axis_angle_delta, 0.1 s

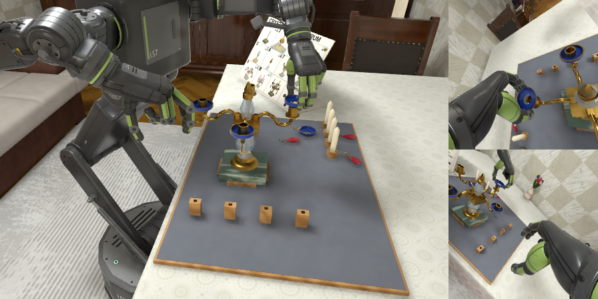R 373 -362 298, 14 11 -98, 77 61 17, 70, tips 15 4 124, 24 89 125, 6 89 125, -10 40 66, -21 39 60. L 506 1 247, 0 0 -100, -71 70 0, 49, tips 15 -14 124, 24 -79 125, 6 -78 125, -10 -42 56, -22 -42 51. Base. Camera 739 -794 616, -41 74 -54, 87 49 1

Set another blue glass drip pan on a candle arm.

right position: 0.0 0.0 0.0; rotation: 0.05 -0.99 -0.14 0.1; gripper: 7.0; thumb: 0.0 0.0 0.0; ring: 0.0 0.0 -0.1; little: 0.0 0.0 0.0
left position: -0.2 -0.1 -0.2; rotation: 0.03 -0.09 -1.00 0.4; gripper: 3.4; thumb: 0.0 -1.4 -0.2; index: -0.1 0.8 -0.1; middle: 0.0 0.8 -0.2; ring: 0.0 0.0 0.0; little: 0.1 0.1 0.0
base: 0.0 0.0 0.0
